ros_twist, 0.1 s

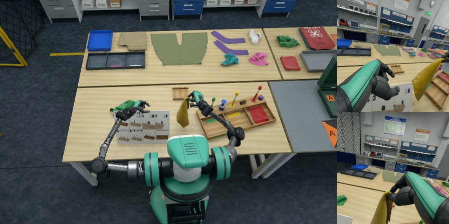R 516 -80 415, 45 46 -77, 89 -20 40, 0, tips 15 38 125, 17 51 126, 6 45 63, -10 43 56, -22 42 50. L 484 206 367, 4 -77 -64, -99 4 -11, 17, tips 15 -25 124, 15 -69 126, 6 -43 74, -10 -41 66, -21 -39 59. Base. Camera -414 153 1725, 53 -5 -84, -9 -100 0

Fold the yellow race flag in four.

right_twist: {linear: {x: 0.000, y: 0.000, z: 0.000}, angular: {x: 0.00, y: 0.00, z: 0.00}}
right_gripper: {position: 0.000}
right_thumb: {thumb_x: 0.000, thumb_y: 0.000, thumb_z: 0.000}
right_index: {index_x: 0.000, index_y: 0.000, index_z: 0.000}
right_middle: {middle_x: 0.000, middle_y: 0.000, middle_z: 0.000}
right_ring: {ring_x: 0.000, ring_y: 0.000, ring_z: 0.000}
right_little: {little_x: 0.000, little_y: 0.000, little_z: 0.000}
left_twist: {linear: {x: 0.000, y: 0.000, z: 0.000}, angular: {x: 0.00, y: 0.00, z: 0.00}}
left_gripper: {position: 0.017}
left_thumb: {thumb_x: 0.000, thumb_y: 0.000, thumb_z: 0.000}
left_index: {index_x: 0.000, index_y: 0.000, index_z: 0.000}
left_middle: {middle_x: 0.000, middle_y: 0.000, middle_z: 0.000}
left_ring: {ring_x: 0.000, ring_y: 0.000, ring_z: 0.000}
left_little: {little_x: 0.000, little_y: 0.000, little_z: 0.000}
cmd_vel: {linear: {x: -0.160, y: 0.007}, angular: {z: -0.03}}
